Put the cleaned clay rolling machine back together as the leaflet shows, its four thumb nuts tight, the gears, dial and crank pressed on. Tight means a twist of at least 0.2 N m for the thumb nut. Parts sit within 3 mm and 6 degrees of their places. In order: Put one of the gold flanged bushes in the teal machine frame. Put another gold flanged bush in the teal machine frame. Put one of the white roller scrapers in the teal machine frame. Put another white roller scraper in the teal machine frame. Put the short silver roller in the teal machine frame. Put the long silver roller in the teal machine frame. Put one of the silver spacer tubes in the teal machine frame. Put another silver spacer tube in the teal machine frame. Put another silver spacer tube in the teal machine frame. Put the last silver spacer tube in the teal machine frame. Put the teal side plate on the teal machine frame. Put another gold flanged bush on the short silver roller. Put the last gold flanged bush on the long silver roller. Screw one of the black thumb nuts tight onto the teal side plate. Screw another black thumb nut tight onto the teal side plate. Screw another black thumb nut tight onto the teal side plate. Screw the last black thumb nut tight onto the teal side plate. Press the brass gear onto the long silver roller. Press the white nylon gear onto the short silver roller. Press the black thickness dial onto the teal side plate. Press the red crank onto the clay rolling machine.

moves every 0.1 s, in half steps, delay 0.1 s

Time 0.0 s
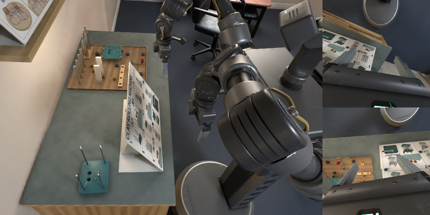C550 R511672458500600500518500402110e550575499 L539654357500600500518500402110e541567296

hold
L479500488501498502500
L447498474499492503500
L423498460499490503500
L416498456499488504500
L415498455497488505500e504500480
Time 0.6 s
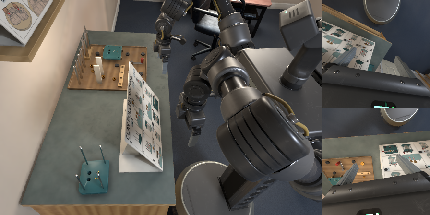C550 R511672458500600500518500402110e550575499 L528653352499600499523500403110e541569293

L416498456497490505500e515486493
L416496458497490505500
L416496458498488507500
L416498456498488507500
L413498455498488507500
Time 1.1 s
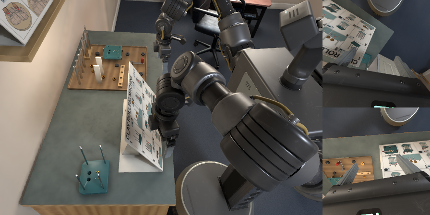C550 R511672458500600500518500402110e550575499 L506653341495600497533499406110e542568290

L414498457497490505500e492504513
L414498457497490505500e498496524
L415498459497490505500e499496530
L416498456498488507500e503494539
L416496456498488507500e501492546
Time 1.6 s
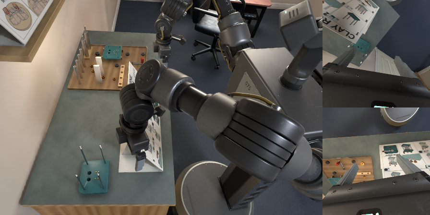C550 R511672458500600500518500402110e550575499 L484653329492600495542499409110e540569293

L415494455498488507500
L413494455497490505500
L414500457497490505500
L437500470500492506500
L470502487
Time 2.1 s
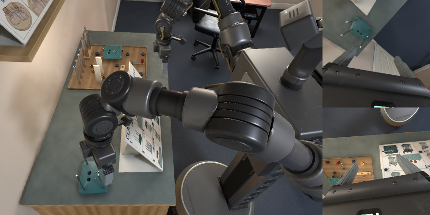C550 R511672458500600500518500402110e550575499 L463652318488599492551499414110e537572305

hold
hold
L503498501
R500500500
R500498500 L500498500
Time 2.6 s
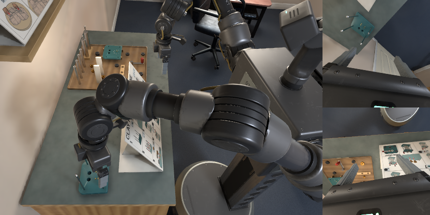C550 R511672458500600500518500402110e550575499 L461652317487599493552501414110e536574305

R500488500e500488500 L500488500e502486506
R502472499e500472500 L502472499e502470506
R502456499e502458499 L502456499e502458506
R502446499e504452499 L502448499e501456504
R500448500e504454499 L500448500e501456504
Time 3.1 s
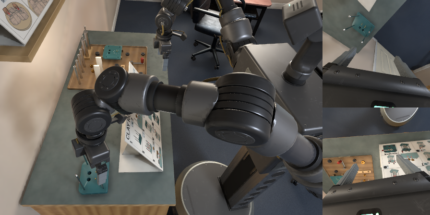C550 R511665458500600500518500402110e550570499 L461645317487599493552501414110e536568306

R500456500e500456500 L500456500e499458503
R500468500e494462502 L500468500e496462499
hold
hold
L500502500
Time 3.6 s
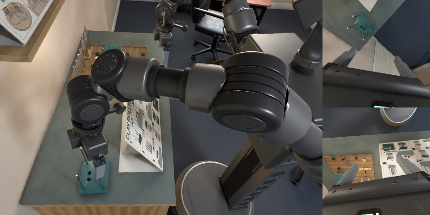C550 R512657458500600500518500402110e550560499 L461637317487599493552501414110e536558306

hold
hold
R520494533500498500500
R540492569500494500500
R553492588500492500500
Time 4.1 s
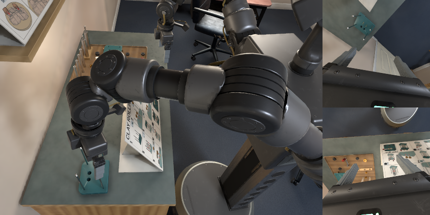C550 R513656462500600500519500402110e552561501 L461637316487599493552501414110e536559306

R554496592500492500500e591526550
R553496588500492500500e594504530
R551494582502492499500e594492515
R551492582502492499500
R552492586502494499500e589498506
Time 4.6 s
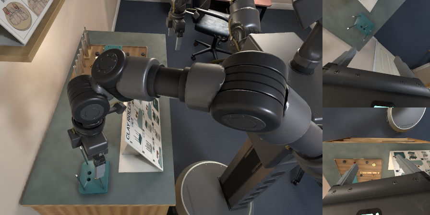C550 R527655485500600499526499404110e576567513 L461637317487599493552501414110e536558306

R551494590502494499500e580476488
R551494590502492499500
R552492586502492499500e568484482
R552490586502492499500
R552490586502494499500
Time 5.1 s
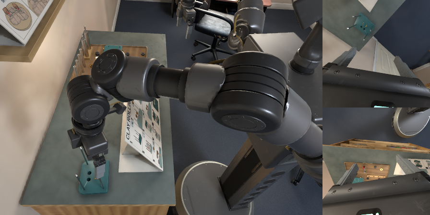C550 R540654507500600499533499406110e597564512 L461637317487599493552501414110e536558306

R551490588502494499500e547502495
R550494587500492500500
R548494585500492500500
R547494583502492499500
R549490585502494499500
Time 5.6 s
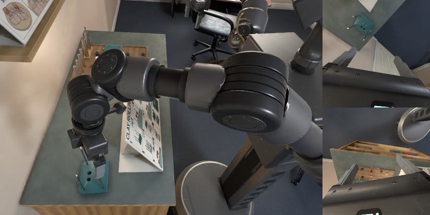C550 R552652529500600499539499408110e608564510 L461637317487599493552501414110e536558306

R551492584502494499500
R551492584502492499500
R550494587502492499500
R546494582502494499500
R530496553502496499500
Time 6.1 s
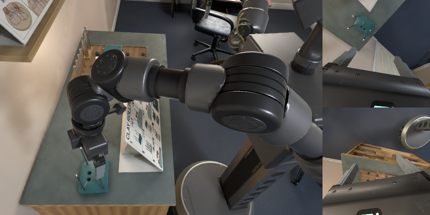C550 R565650551500600499545499411110e609563509 L461637317487599493552501414110e536558306

hold
hold
hold
hold
E500498
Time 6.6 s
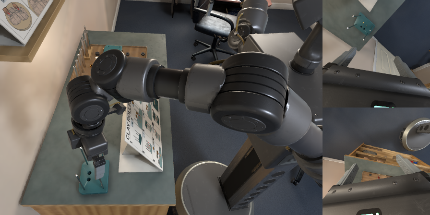C550 R568649556500600500546500411110e608563509 L461637317487599493552501414110e536558306

E497482
E494455
E490430
E489422
E491437
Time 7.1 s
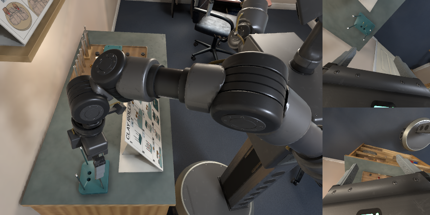C550 R568649556500600500546500411110e608563509 L461637317487599493552501414110e536558306

hold
hold
hold
hold
hold
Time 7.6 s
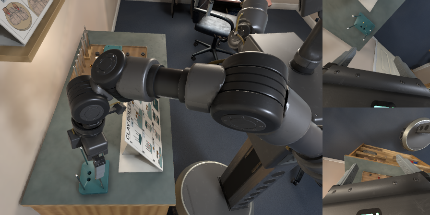C550 R568649556500600500546500411110e608563509 L461637317487599493552501414110e536558306

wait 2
R501498502
R501496508504504499500
R500492522507508497500
R497484536512514493500
R496478551518520491500
R494470562523524489500
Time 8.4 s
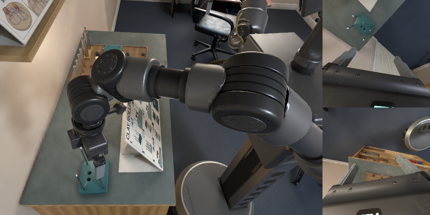C550 R568648560503600505541503409110e605563510 L461637317487599493552501414110e536558306

R494464573529528486500e439486498
R491456581534532487500
R489450586540534487500
R487444589545536489500
R486440589548538490500
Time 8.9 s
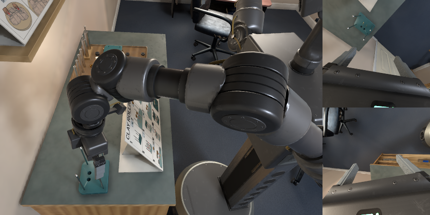C550 R566638579518594528518525405110e589560510 L461637317487599493552501414110e536558306

R484436590550538491500e409510497
R482434586555538491500
R480432581558536494500
R481432572557532497500
R484432562558528499500
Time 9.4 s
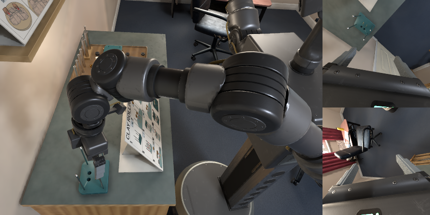C550 R562622601538573556491564423110e567565510 L461637317487599493552501414110e536558306

R487434555556526502500
R488438546555524502500
R489444537552520501500
R490448530548516501500
R492452523544512502500
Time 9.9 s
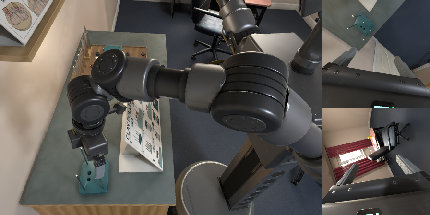C550 R558606614553542574477591465110e550576510 L461637317487599493552501414110e536558306

R496458517537510502500
R497466510531508503500
R500472506524506501500
R500480504518502502500
R499488503511502500500
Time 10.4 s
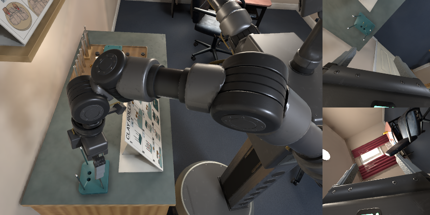C550 R557596618559519578473596497110e543585510 L461637317487599493552501414110e536558306

hold
R500498500502500499500
hold
hold
hold
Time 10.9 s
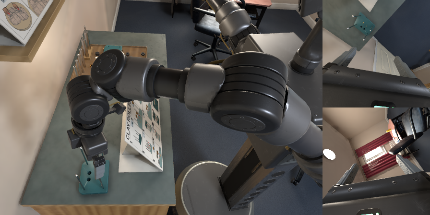C550 R556595619560515579473596502110e543586511 L461637317487599493552501414110e536558306

R501500497
hold
R498504501
R496510506499496503500
R491518510498494507500
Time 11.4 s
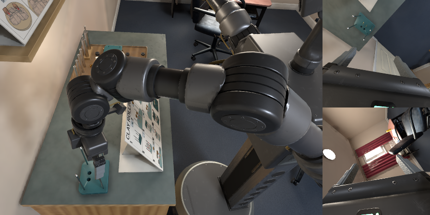C550 R556595619560515579473596502110e543586511 L461637317487599493552501414110e536558306

R485524512500492511500e516500509
R480532514501490513500
R474538517500488517500
R465538516502486521500e524500512
R458536514503486525500e530504516
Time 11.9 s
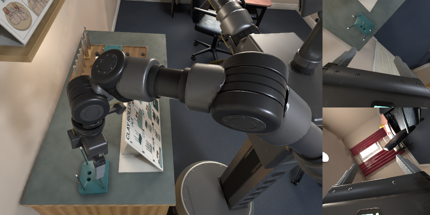C550 R551603623550522584462592499110e546585512 L461637317487599493552501414110e536558306

R451532513505488528500e530506516
R446524510507488534500
R443518507511490539500e532504515
R441506504513492544500e537510518
R448490499513498549500e539512517
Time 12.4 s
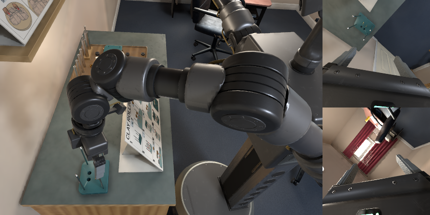C550 R537610625534528590437578500110e553586516 L461637317487599493552501414110e536558306

R457476493512502553500e537514518
R468468491511508556500e537518518
R485464489507512557500e536522516
R497464488502516559500e534524517
R509472490495516560500e532530515
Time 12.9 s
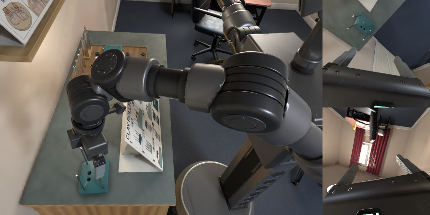C550 R529603623524535590408539510110e562590520 L461637317487599493552501414110e536558306

R517482493487514561500e527536515
R522496496478510560500e525542514
R523510498474506560500e520546514
R522522500471500558500e513546510
R520536501469496557500e507550506
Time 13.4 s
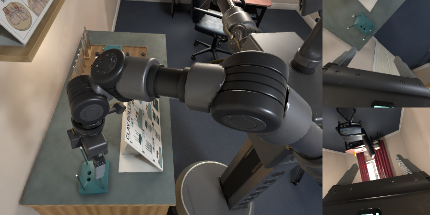C550 R534601622507559580402488517110e569600524 L461637317487599493552501414110e536558306

R518544497466492556500e502550506
R512552493466490556500
R505560490467488554500e489546500
R497564486468488551500 Le499502503
R488564481470486550500e481540497
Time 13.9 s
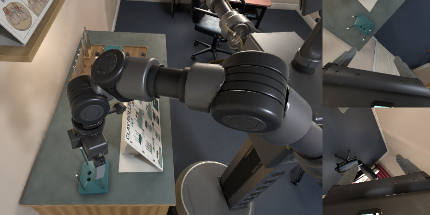C550 R537614620466574558417447519110e569612526 L461637317487599493552501414110e536558306

R480562476471484548500e474542495 Le502508506
R475554473474484544500
R470550473479486538500
R471540475482486537500
R471536475485488532500e477518492
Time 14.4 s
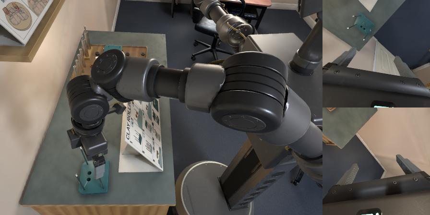C550 R531629614431564534441423524110e565622524 L461637317487599493552501414110e536558306

R473528476487490527500
R475520480489492521500
R481514484491494516500
R489508489495496510500
hold
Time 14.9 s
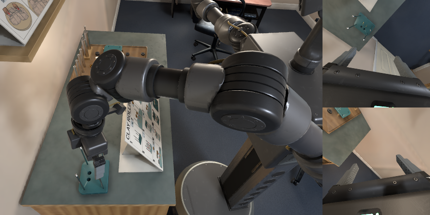C550 R525635609416550522456415528110e560625523 L461637317487599493552501414110e536558306

hold
hold
hold
hold
R497498503501502502500
R493496509504506505500
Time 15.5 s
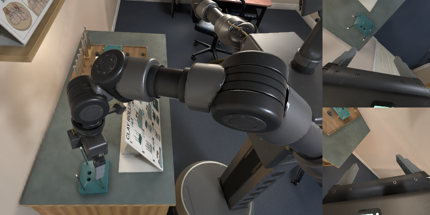C550 R525636609416549522457414528110e560625523 L461637317487599493552501414110e536558306

R488490518509510507500
R482484526515518511500e465510488
R479476534519524516500
R479466538521530520500
R484452543524538523500e433506471
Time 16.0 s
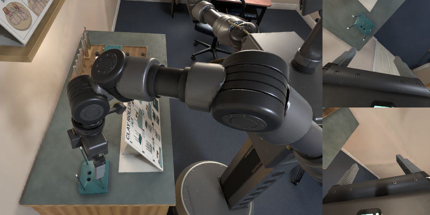C550 R521632615416537539470408524110e554627520 L461637317487599493552501414110e536558306

R495438543525546527500
R513424540524556529500e417490457
R539416534519564533500e417478453
R572418525513574538500e418464449 Le498500501
R608432513502582544500e423452446
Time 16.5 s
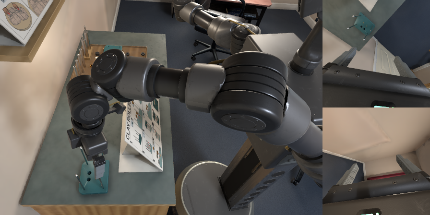C550 R524615626438507578503401512110e536626512 L461637317487599493552501414110e536558306

R641458492490588547500e429434446
R665498465477590550500e438424445
R669538432464588551500e449416447 Le501508504
R660572399453586551500e460404447 Le505512507
R634602364442580550500e473400448 Le508522510
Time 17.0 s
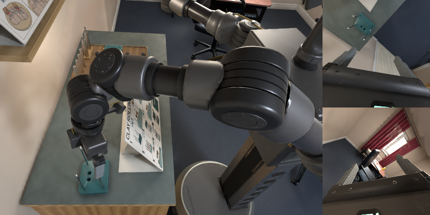C550 R562612618506512599550414507110e520609498 L461637317487599493552501414110e535555305

R601614336434572550500e486394448 Le508520510
R562618312427560550500e500392451 Le508520510
R527612300426550548500e513394452 Le508520510
R494598294426538546500e522400453 Le508520510
R469576301429528545500e533410457 Le508520510
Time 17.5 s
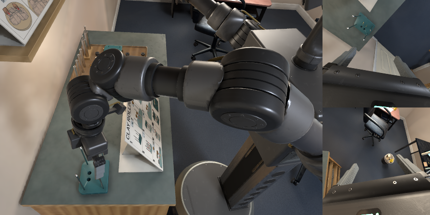C550 R580640573535571561585449511110e515583486 L461637317487599493552501414110e535556305

R454554312433518543500e538418459 Le508520510
R448532334440510539500e542430464 Le508520510
R448516355447506536500e541442469 Le508520510
R454506383458502529500e538456472 Le508520510
R463500411468500523500e534470476 Le508520510
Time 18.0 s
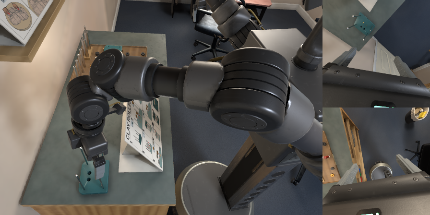C550 R569650530510599513598488516110e522562478 L461637317487599493552501414110e535556305

R475496441479500517500e527484481 Le508520510
R486498469487500510500e520496486 Le508520510
Re515504488 Le508520510
Re510508487 Le508520510
R500500500e510510487 Le508520510
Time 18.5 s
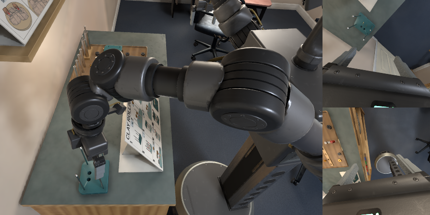C550 R564649520501600500598499518110e525556476 L461637317487599493552501414110e535556305

Re509510486 Le508520510
hold
hold
R501502502 L500502500
R501514502e503512501 L500514500e499514503
R500528500e502528499 L500528500e500528504
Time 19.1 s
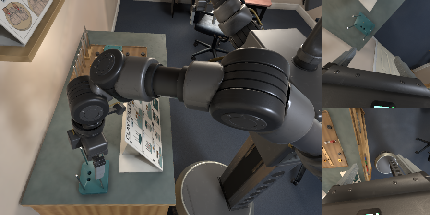C550 R564650520500600500598500518110e525556477 L461637317487599493552501414110e535556305

R500534500e499536498 L502534499e501536502
R500524500e499526498 L500524500e501526502
hold
hold
hold
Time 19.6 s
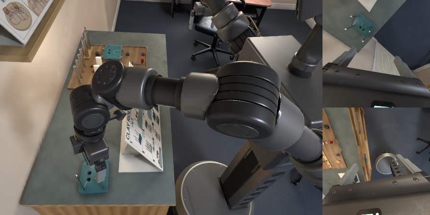C550 R564655520500600500598500518110e526562477 L461643317487599493552501414110e535562305

hold
hold
hold
B500500504
B500500511
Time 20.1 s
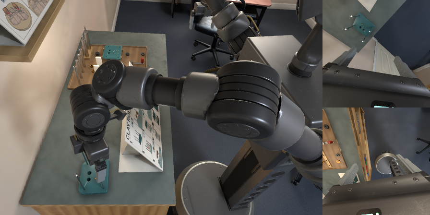C550 R564656520500600500598500518110e526562477 L461643317487599493552501414110e535562305

B500500519
B500500525
R497498497 L501502496 B500500532
B500500538
L501500497 B500500544
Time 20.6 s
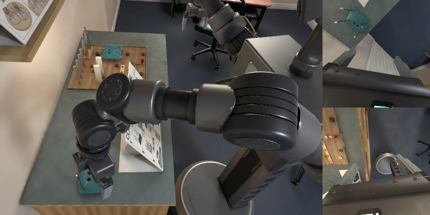C550 R552656515500600500597500526110e519562470 L466643304487599492559501419110e540562300

L501498498 B500500550
R500500498500498500500 B500500556
L502500498500498500500 B500500561
B500500566
B500500571
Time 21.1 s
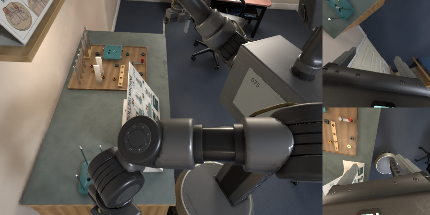C550 R525656499500600500589500545110e502562450 L482643276489599489574501432110e555562286

L502500498 B500500575
R502498498 B500500578
B500500581
B500500584
R500500498 B500500586
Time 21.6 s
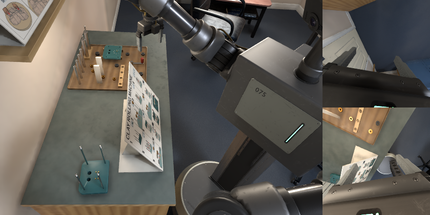C550 R494656469500600500574500568110e485562416 L514643243493599487589501455110e580562273

B500500589
L502500499 B500500589
B500500589
B500500590
L502498501 B500500590
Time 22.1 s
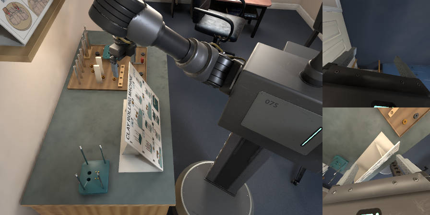C550 R469656425501600500549500587110e478562373 L559643217497599485599501485110e613562266

B500500588
B500500586
B500500584
B500500581
B500500578
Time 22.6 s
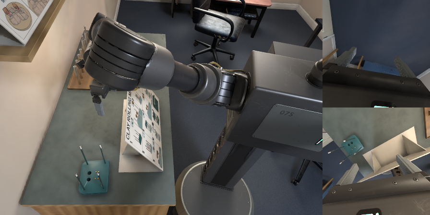C550 R460656378500600500520500598110e484562330 L610643206502599485599501517110e646562270

B500500574
B500500570
L498500501 B500500565
R499498503 B500500560
B500500555
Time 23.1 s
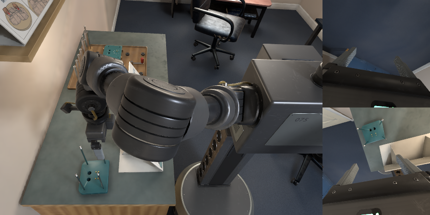C550 R464656338500600500494500600110e500562297 L652643210505599486591501541110e671562281

R499500503 B500500550
B500500543
B500500537
R499500503 L497498499 B500500530
B500500523
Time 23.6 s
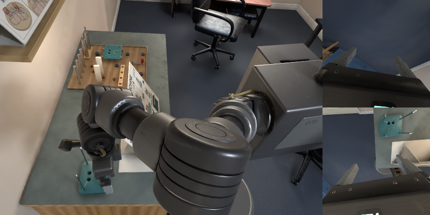C550 R471655314500600500478500598110e514562278 L677643218508599487584501555110e686562291

B500500516
R497500503 L498500501 B500500510
R499500503 L498500501 B498500504
B489500501
B475500500
